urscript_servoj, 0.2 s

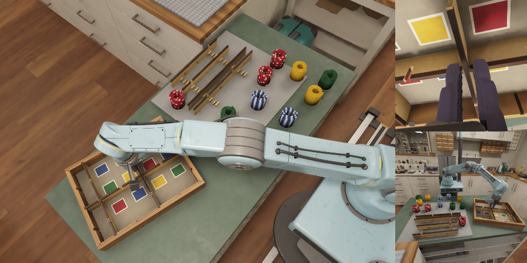R joints -36 68 -9 44 -13 82 22, 643 390 81, -4 2 -100, -28 -96 -1, 12. Torso joints 530. Base. Camera 259 443 910, 34 -29 -89, -75 -66 -7
servoj([-0.6308, 1.1866, -0.1507, 0.7747, -0.2252, 1.4343, 0.3817])
rq_move(213)
set_torso([0.530])
set_base([0.000, 0.000, 0.0000])

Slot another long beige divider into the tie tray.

servoj([-0.6146, 1.1154, -0.1649, 0.8594, -0.2177, 1.4282, 0.4088])
